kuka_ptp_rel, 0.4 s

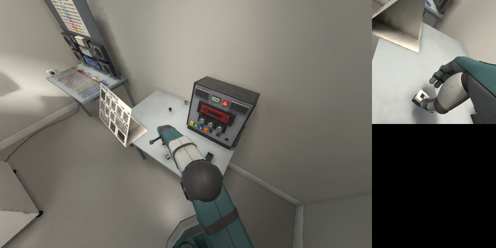R joints -96 59 69 15 6, -35 724 76, -7 0 -100, -2 100 0, 38, tips 15 20 125, 21 73 126, 4 74 125. Torso joints 600. Base. Head 70 51. Camera -35 245 786, 21 59 -78, 94 -33 0

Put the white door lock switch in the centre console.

PTP_REL {A1 0.01, A2 2.29, A3 -0.55, A4 -1.74, A5 -0.01}
GRIP(38.5)
